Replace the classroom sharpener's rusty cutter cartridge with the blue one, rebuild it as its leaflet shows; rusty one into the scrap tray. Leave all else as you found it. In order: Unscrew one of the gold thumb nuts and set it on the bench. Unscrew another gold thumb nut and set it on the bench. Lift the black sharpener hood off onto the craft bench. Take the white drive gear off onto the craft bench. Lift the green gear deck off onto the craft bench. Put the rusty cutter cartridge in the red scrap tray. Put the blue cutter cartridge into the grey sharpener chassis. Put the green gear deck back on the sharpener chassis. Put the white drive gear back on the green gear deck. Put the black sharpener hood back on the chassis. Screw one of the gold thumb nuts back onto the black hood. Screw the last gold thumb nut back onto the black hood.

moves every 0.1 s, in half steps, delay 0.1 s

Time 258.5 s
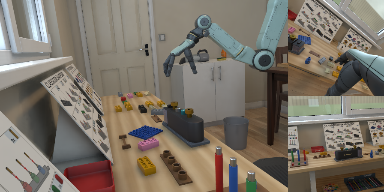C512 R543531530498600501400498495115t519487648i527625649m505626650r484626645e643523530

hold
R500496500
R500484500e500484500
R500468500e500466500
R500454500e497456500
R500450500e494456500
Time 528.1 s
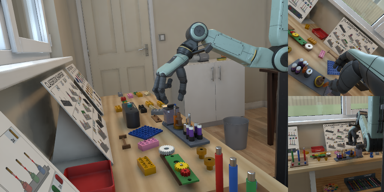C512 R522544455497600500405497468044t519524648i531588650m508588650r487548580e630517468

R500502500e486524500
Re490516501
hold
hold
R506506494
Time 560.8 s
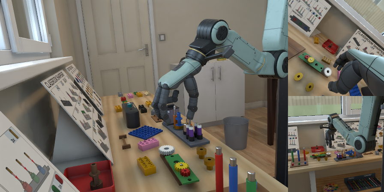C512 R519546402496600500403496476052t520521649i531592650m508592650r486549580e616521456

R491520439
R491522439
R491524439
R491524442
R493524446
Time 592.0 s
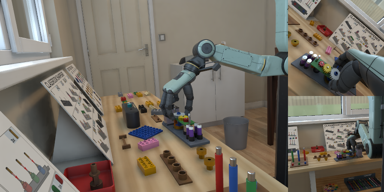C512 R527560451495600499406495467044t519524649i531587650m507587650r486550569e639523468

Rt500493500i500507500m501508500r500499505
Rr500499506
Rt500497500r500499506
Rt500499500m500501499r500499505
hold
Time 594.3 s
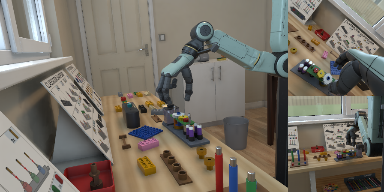C512 R526545451497600500405497468058t519517649i531594650m508595650r486548579e632523467

R486498511500502500500t500497500i500504500m500503500
R470496526t500493500i500507500m500507500
R454496539500504500500t500492500i500508500m500508500
R442496550
R437496553500504500500
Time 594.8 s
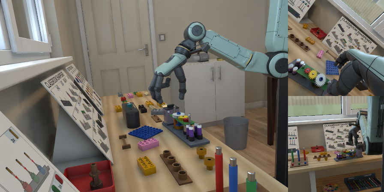C512 R519544458497600500405497470073t519510649i531602650m508602650r486548579e626523468

R435496554500504500500
R437496553500504500500
R438498554501504501500
R437502553501504501500
R437506553501504501500
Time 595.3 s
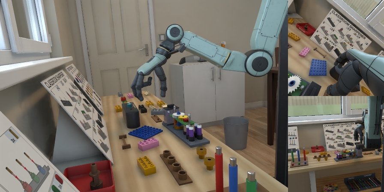C512 R501543473498600500404498473075t519509649i531603650m508604650r486548579e609520472

R437508553501504501500
R437508553501504501500
R437508553501506501500
R440508550
R453506540501504501500
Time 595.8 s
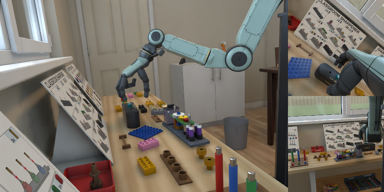C512 R484546488498600500403498477075t519509649i531603650m508604650r486548579e593514478

R466504528
R483502514
hold
R500500500
hold
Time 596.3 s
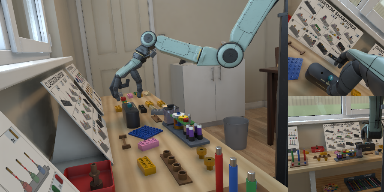C512 R478546493498600500402498478075t519509649i531603650m508604650r486548579e586510481

R500502500
R501510499
R501520499
R501532499
R500542497
R499546499
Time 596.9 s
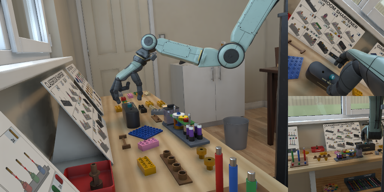C512 R478551493498600500402498478075t519509649i531603650m508604650r486548579e587511481

R499544499
R501536499
R501524499
R500512500
hold
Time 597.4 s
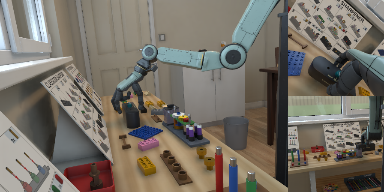C512 R478561493498600500402498478075t519509649i531603650m508604650r486548579e589512480

hold
hold
Rt500505500i500496500m500497500
Rt500506500i500495500m500495500
Rt500506500i500495500m500495500
Rt500505500i500495500m500495500
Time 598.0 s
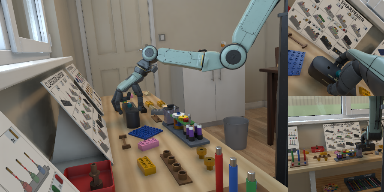C512 R477562493498600500402498478066t519514649i531599650m508600650r486548579e589512480

Ri500495500m500495500
Rt500503500i500495500m500495500
Rt500504500i500495500m500495500
Ri500495500m500495500
Rt500499500i499500500m501500500
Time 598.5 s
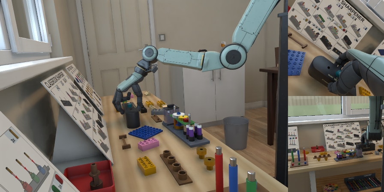C512 R477562493498600500402498478055t519518649i531592650m508592650r486548579e589512480

Rt501510499i499496500m500497499r500500499
Rt501522497i499491499m500492498r500500496
Rt502529494i499486498m499487497
Rr500500496
Rt502528494i499484497m499485496r500500497
Rr500500497
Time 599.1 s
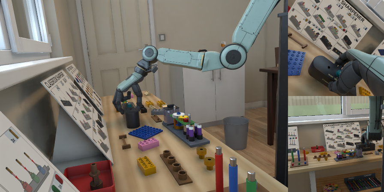C512 R477562493498600500402498478052t519521649i530592650m508592650r487549574e589512480

Rr500501497
hold
R500496500r500501497
R500490500
R500480500r500501497
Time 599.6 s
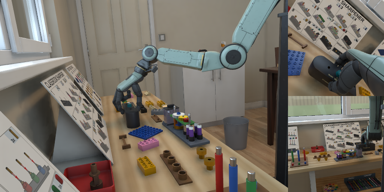C512 R477561493498600500402498478052t519520649i531591650m508591650r486550570e589512480

R500472500
R501464499
R506460494
R512454489
R517450483
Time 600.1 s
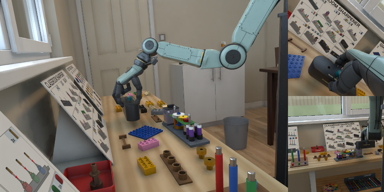C512 R478552492497600501402497478052t519520649i531591650m508591650r486551568e588512480

R522446479
R522444476
R525450474
R532462469
R539474463499498499500
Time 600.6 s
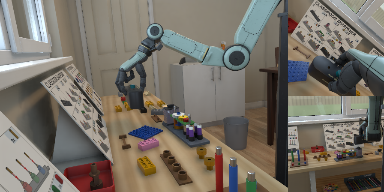C512 R485538486497600501402497478052t519520649i531591650m508591650r486551568e591513478

R546486453499496499500
R551494446500496500500
R553498446500496500500
R552498447499496499500
R552498447500496497500
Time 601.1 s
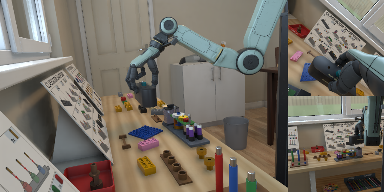C512 R498536472496600500403497475052t519520649i531591650m508591650r486551568e601518473

R552498447500496497500
R551496446499496499500
R551496446499496499500
R553498446499496499500
R552498447500496500500
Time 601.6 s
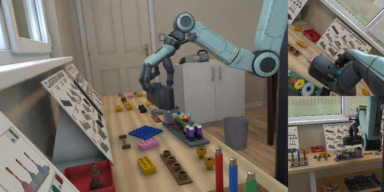C512 R512535457497600500404497472052t519520649i531591650m508591650r486551568e612521468

R550496449500496500500
R546498453
R539502463499498499500
R533506471
R530506471499498499500
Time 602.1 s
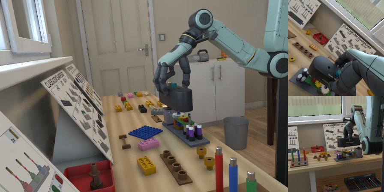C512 R524535445497600500405497470052t519520649i531591650m508591650r486551568e624523466

R527504474
R520502481500498500500
R513504488
hold
hold
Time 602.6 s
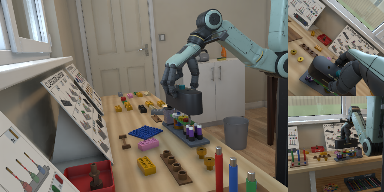C512 R530536439497600500405497468052t519520649i531591650m508591650r486551568e629523467

hold
R500502500
R500506500
R501512501
R501516501499498499500
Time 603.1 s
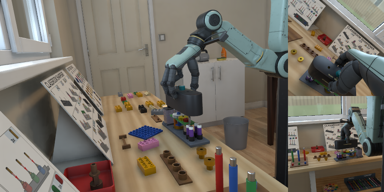C512 R530537439497600500405497468052t519520649i531591650m508591650r486551568e630523467

R501518501
R500516500
R501514499
R501514499
R500514500500500503500
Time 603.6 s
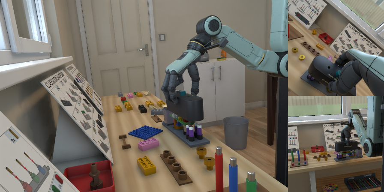C512 R530542439498600499405498468052t519520649i531591650m508591650r486551568e632523467

R500516500
R500516500
R500514500
R500514500
R500516500
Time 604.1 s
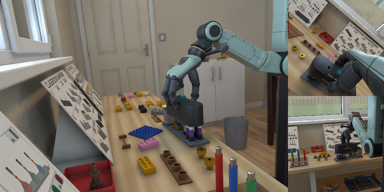C512 R530546439497600499405497468052t519520649i531591650m508591650r486551568e635523468

R500514500
R500512500
R501514501
R501516501
R500516500
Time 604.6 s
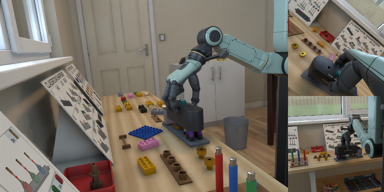C512 R530550439497600499405497468052t519520649i531591650m508591650r486551568e637523468

R500514500t501528493r500501500
R499510501
R500508500
R500504500
hold
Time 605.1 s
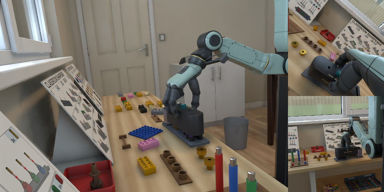C512 R530554439497600499405497468052t519520648i531591650m508591650r486552567e638523468

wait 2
R500502500
R501504499
R501504499
R500504500
R500504500
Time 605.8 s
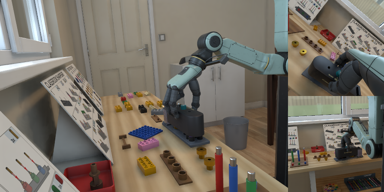C512 R530554439497600499405497468052t519520648i531591650m508591650r486552567e638523468

R500504500
R500506500
R500506500
R500504500
R500504500
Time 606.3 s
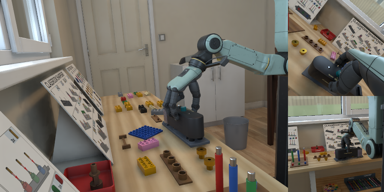C512 R530556439497600499405497468052t519520648i531591650m508591650r486552568e639523468

hold
hold
hold
R500504500
R500506500
R500508500
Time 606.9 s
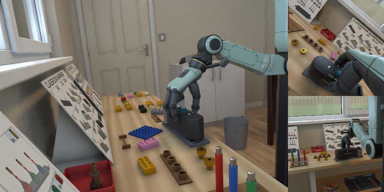C512 R530557439497600499405497468052t519520648i531591650m508591650r486552567e639523469

R500508500
R501508501t503528494
R501506501
hold
hold
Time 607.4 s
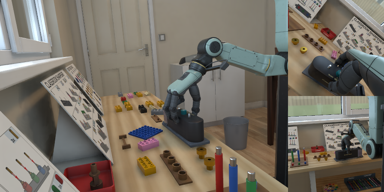C512 R530559439497600499405497468052t519520648i531591650m508591649r486552567e640523469

hold
R501500499
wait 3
Rt501514498i500492499m500493499
Rt500499500i500499500m500499500
Ri500501500m500501500
hold
Rt500500499i500501500m500501500
Rt500499500i500501500m500501500
Rt500495500i500505500m500504500r500500501
Rt500493501i500509500m500509500r500498505
Rt500494500i500507500r500497508
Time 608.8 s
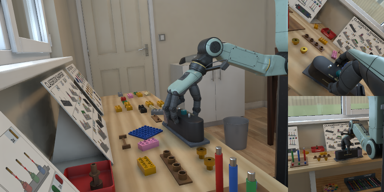C512 R530559439497600499405497468060t519516648i531595650m508595650r486552568e640523469

Ri500503500m500504500r500497508
Rr500499506
Rt501500500r500500504
hold
hold
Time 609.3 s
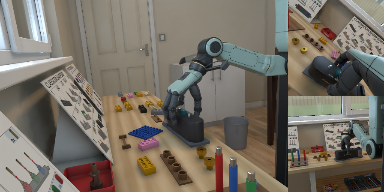C512 R530559439497600499405497468072t519511648i531602650m508602650r487548578e640523469

R500490500
R500478500
R500466500
R499458501501502499500
R497454500
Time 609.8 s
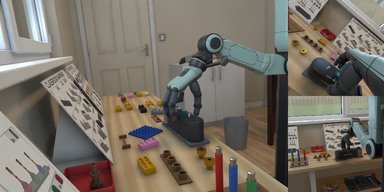C512 R530555439497600499405497468072t520511648i531602650m508602650r486548579e639523468

R499456499
R500464500
R500472500
R500486500
hold
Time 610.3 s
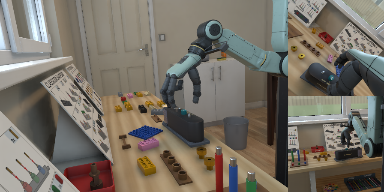C512 R530544439497600500405497468072t520511648i531602650m508602650r486548579e634523468

hold
hold
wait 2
R500502500e504488501
Re510480502
Re511476503
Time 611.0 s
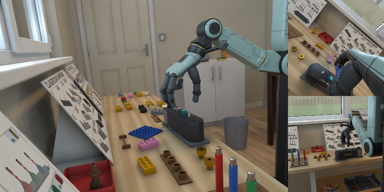C512 R530543439497600500405498468072t520511648i531602650m508602650r486548579e634522468

Re511476503
Re511472503
Re513468502
Re514464503
Re514462503
